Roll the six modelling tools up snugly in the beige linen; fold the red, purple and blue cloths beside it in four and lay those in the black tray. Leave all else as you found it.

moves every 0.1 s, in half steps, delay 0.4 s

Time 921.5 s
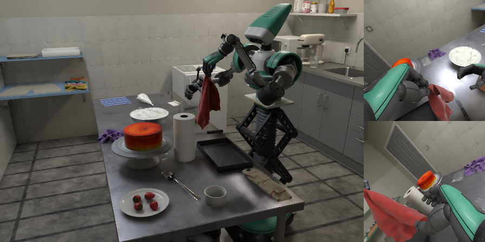C520 R520622717537517409408499462050t515514624i521580625m504579625r487580622l473581609e574628838 L535584678493594533598500520000t514458625i522450626m503451626r487453621l473451609e606600626

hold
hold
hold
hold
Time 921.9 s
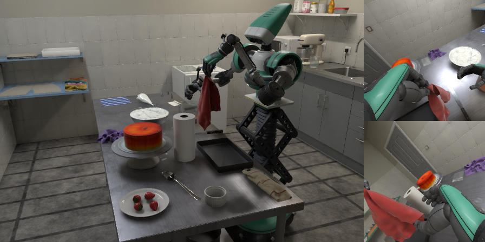C520 R520622717537517409408499462050t515514624i521580625m504579625r487580622l473581609e574628838 L535584678493594533598500520000t514458625i522450626m503451626r487453621l473451609e606600626

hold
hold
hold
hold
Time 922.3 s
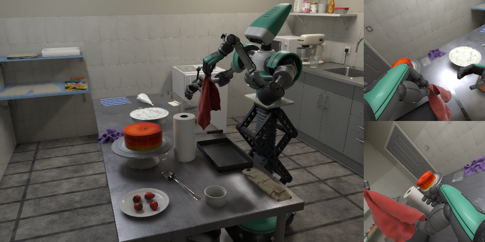C520 R520622717537517409408499462050t515514624i521580625m504579625r487580622l473581609e574628838 L535584678493594533598500520000t514458625i522450626m503451626r487453621l473451609e606600626

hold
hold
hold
R500492500e503498497 L502492501e501494503
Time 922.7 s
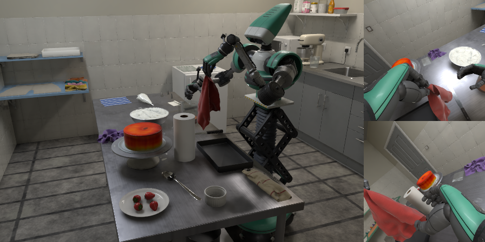C520 R520622717537517409408499462050t515514624i521580625m504579625r487580622l473581609e574628838 L535584678493594533598500520000t514458625i522450626m503451626r487453621l473451609e606600626

R501476503e510492491 L502478501e501482504
R501458503e514482486 L502460501e500466506
R502450501e512476483 L502450501e499456508
R500448500e510472484 L502446501e497454508
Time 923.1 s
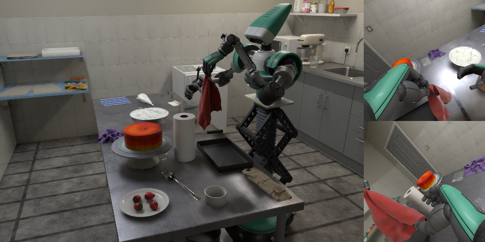C520 R520621717538517409408499462050t515514624i521580625m504579625r487580622l473581609e574628838 L535584678493594533598500520000t514458625i522450626m503451626r487453621l473451609e606599626

R500456500e509472486 L500454500e499460508
R498466499e512474485 L498466499e504468506
R498482499e514482484 L498482499e509478503
Re510496489 L498496499e506492502
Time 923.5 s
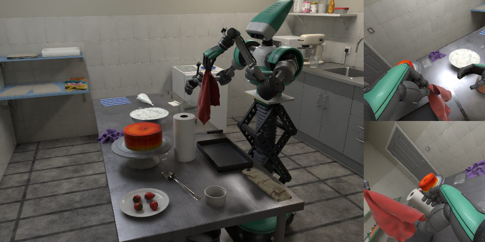C520 R521611717537517409408499462050t515514624i521580625m504579625r487580622l473581609e577623835 L536574678493594533598500520000t514458625i522450626m503451626r487453621l473451609e606591628

hold
hold
hold
hold
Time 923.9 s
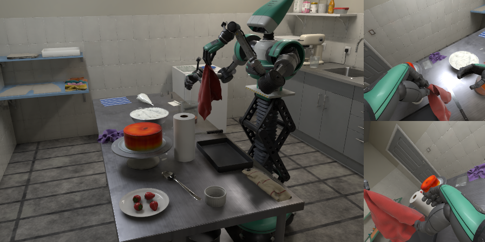C520 R520606717538517409408499462050t515514624i521580625m504579625r487580622l473581609e580619832 L535569678493594533598500520000t514458625i522450626m503451626r487453621l473451609e607586628

hold
hold
hold
hold
